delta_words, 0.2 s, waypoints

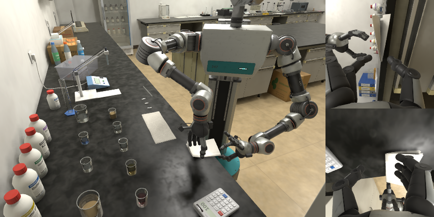R 157 626 691, 2 100 -9, -20 10 97, 73, tips 0 -46 145, 23 45 147, 0 44 147, -23 45 147. L 291 701 745, -98 -1 -20, -1 100 -1, 36, tips 0 27 145, 23 -103 129, 0 -26 147, -23 -103 129. Base. Camera 706, 0 51 86, 100 1 0

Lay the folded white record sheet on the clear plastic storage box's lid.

R left 15 down 14 near 16 tipaway 0 open 1t500500500i500500500m500501500r500501500 L left 17 down 1 near 5 tipaway 0 open 1t500500500i500500500m500500500r500501500 B500500500
